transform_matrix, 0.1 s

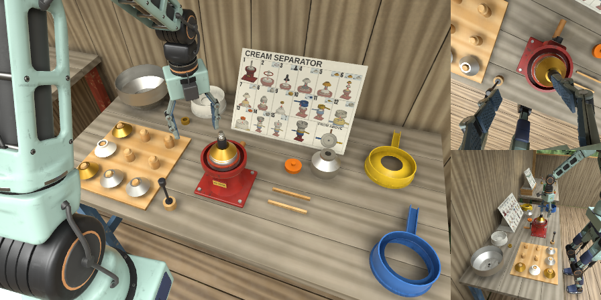R 481 -36 255, 0 0 -100, 50 -87 0, 95. Base. Camera -82 -286 815, 65 20 -73, 22 -97 -7
matrix: 0.868 0.496 0.001 0.481 0.496 -0.868 -0.002 -0.036 0.000 0.002 -1.000 0.255; gripper: 0.095
base: 0.000 0.000 0.000

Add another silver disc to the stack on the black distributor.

matrix: 0.868 0.496 -0.004 0.467 0.496 -0.868 0.001 0.006 -0.003 -0.003 -1.000 0.229; gripper: 0.098
